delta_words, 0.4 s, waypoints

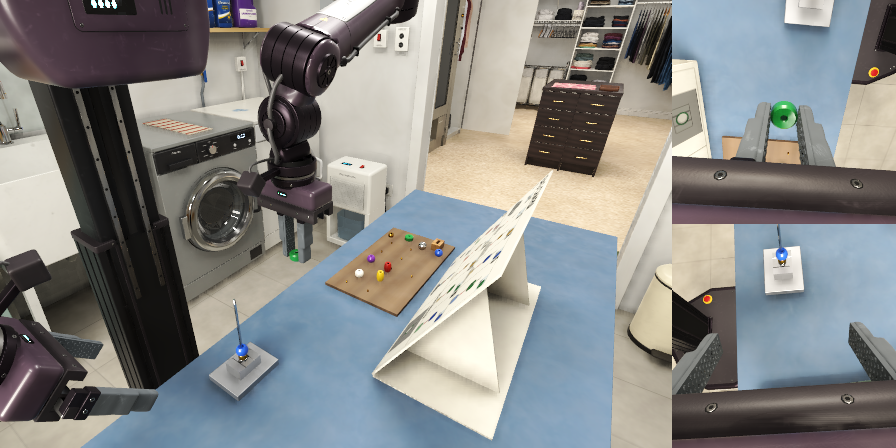R -250 349 298, 39 74 55, 81 0 -58, 110. L -61 317 510, 0 100 0, -81 0 58, 22. Base. Camera 510, 0 47 88, 100 0 0

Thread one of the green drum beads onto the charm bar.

R right 0 L left 77 up 11 near 62 tipaway 0 close 3 B500500500
